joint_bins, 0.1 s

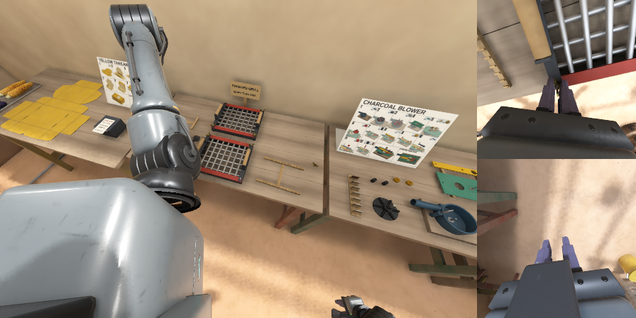R joints 59 10 -80 42 -68 -23 114, 554 -130 771, 0 -1 -100, 0 -100 1, 24. L joints 27 118 -124 127 4 -12 -64, -45 511 876, -1 0 -100, 67 -74 -1, 13. Torso joints 489. Base. Head 85 58. Camera 166 69 1608, 5 53 -85, 100 -9 0

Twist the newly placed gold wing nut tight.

128 128 128 128 128 128 128 65 128 128 130 128 126 127 128 92 128 128 128 128 128 128
